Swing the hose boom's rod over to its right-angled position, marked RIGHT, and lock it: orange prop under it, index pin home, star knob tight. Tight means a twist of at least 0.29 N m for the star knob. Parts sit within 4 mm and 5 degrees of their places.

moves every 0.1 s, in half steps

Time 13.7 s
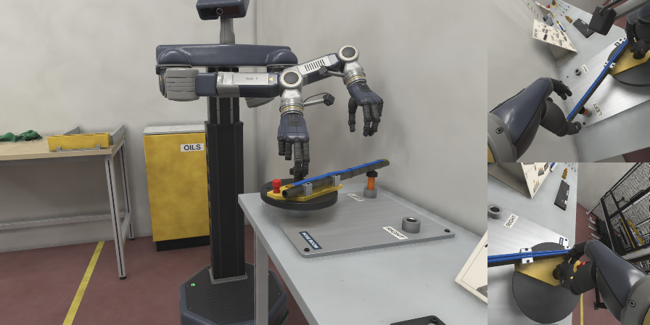C514 R532551449500600500496500400034t515526624i524575625m506576625r490540559l479540553e454497481 L583532486500600500473500596060t515491624i523416626m506416625r490460566l479461560e507503508

hold
R500498503500498500500
Rr499501499l500501499
hold
hold
R499498501500494500500r500502499
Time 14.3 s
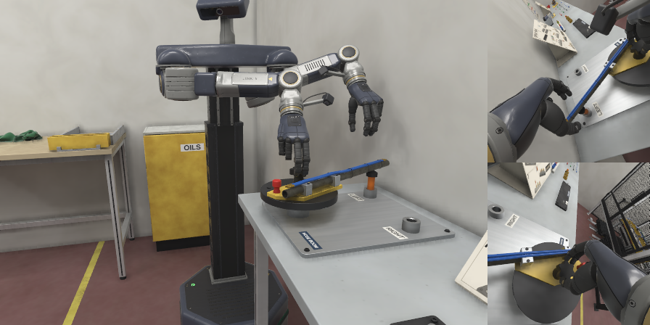C514 R532551449500600500497500400034t515526624i524575625m506576625r490541556l478542552e454496481 L583531486500600500473500596060t515491624i523416626m506416625r490460566l479461560e508503508

R499498501500486500500
R499498501500482500500
R499498501500480500500
R499498501499478499500
R499498501497476500500
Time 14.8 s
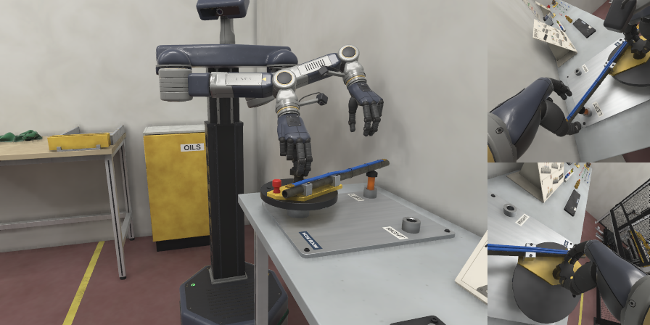C514 R532551449500600500514500401034t515526624i524575625m506575625r490543556l478542551e449497480 L583532486500600500473500596060t515491624i523416626m506416625r490460566l479461560e508503508

R499498501500474500500
R501498501500472500500
R500498503500470500500
R500496503500470500500e476496496
R500496503499470499500
